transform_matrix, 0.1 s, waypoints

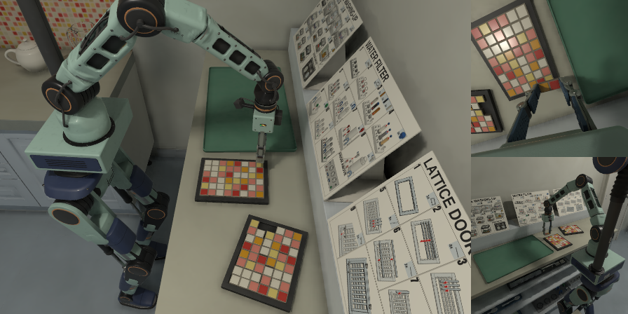R 554 45 85, 0 0 -100, 8 100 0, 49. Base. Camera 515 -697 835, -4 69 -73, 100 7 1
matrix: -0.997 0.081 0.000 0.554 0.081 0.997 0.003 0.045 0.000 0.003 -1.000 0.085; gripper: 0.049
base: 0.000 0.000 0.000

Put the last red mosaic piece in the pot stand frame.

matrix: -0.979 -0.204 0.001 0.559 -0.204 0.979 -0.001 -0.005 0.000 -0.002 -1.000 0.086; gripper: 0.043
